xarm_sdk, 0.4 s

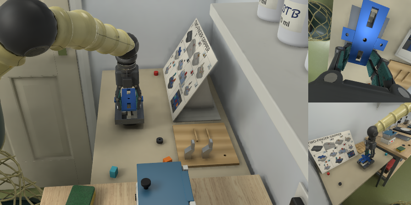R 664 -47 59, 0 0 -100, 99 -11 0, 54. Camera 578 -1078 774, 14 81 -57, 98 -18 0
arm.set_servo_cartesian([663.9, -47.3, 58.8, -179.8, 0.0, 83.9])
arm.set_gripper_position(408)

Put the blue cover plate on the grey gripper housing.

arm.set_servo_cartesian([663.7, -48.1, 49.5, -179.8, -0.2, 83.9])
arm.set_gripper_position(333)
